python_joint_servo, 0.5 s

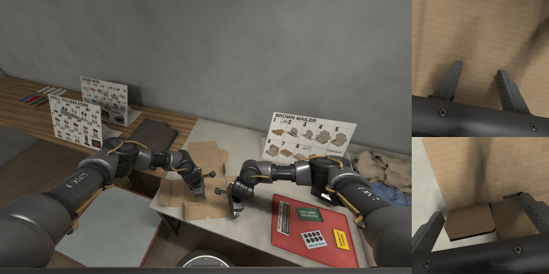R joints 54 22 -100 93 -59 -34 58, 391 -119 831, 4 11 -99, 100 7 5, 110. L joints 63 6 -115 71 -41 -11 67, 460 11 817, 2 -26 -97, -100 -8 0, 50. Torso joints 925. Base. Head 0 48. Camera 125 0 1619, 67 0 -74, 0 -100 0
right.servo_j([0.946, 0.388, -1.749, 1.630, -1.022, -0.588, 1.014])
right.gripper.move(0.110)
left.servo_j([1.096, 0.097, -2.013, 1.235, -0.711, -0.199, 1.168])
left.gripper.move(0.050)
torso.move(0.925)
base.move(0.000, 0.000, 0.000)
head.move(0.000, 0.837)

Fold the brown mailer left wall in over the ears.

right.servo_j([1.036, 0.404, -1.697, 1.698, -1.115, -0.573, 1.078])
left.servo_j([1.077, 0.084, -2.021, 1.192, -0.695, -0.183, 1.149])
left.gripper.move(0.051)
torso.move(0.924)
